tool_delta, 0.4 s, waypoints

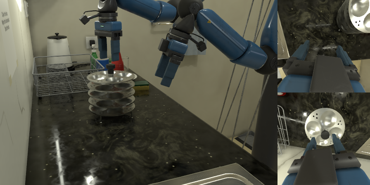R -107 175 912, 0 100 0, 72 0 -70, 56. L 76 218 782, -34 94 -4, -10 0 99, 94. Base. Camera 403, 0 32 95, 100 0 0

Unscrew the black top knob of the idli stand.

R499506540500500499500 L499499500500500500500 B500500500
